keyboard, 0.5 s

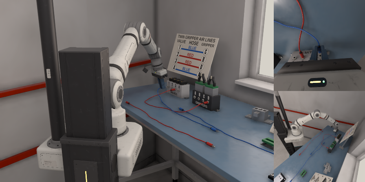R 151 485 1761, 22 97 13, -48 0 88, 11. Base. Camera 539, -1 28 96, 100 2 0

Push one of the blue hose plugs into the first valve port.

> d3 f1 w2 e1 x11
